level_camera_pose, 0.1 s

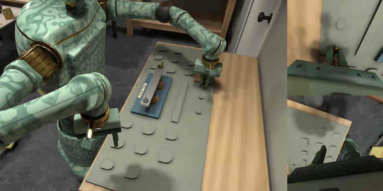R -118 524 334, 0 100 0, -98 0 -20, 60. L 277 657 743, -1 100 0, -94 -1 33, 15. Base. Camera 686, 0 70 71, 100 0 0
R471631334500600500402500480060 L569664436499600500406499533015 B500500500

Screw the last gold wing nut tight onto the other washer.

L569661436500600500406499533007
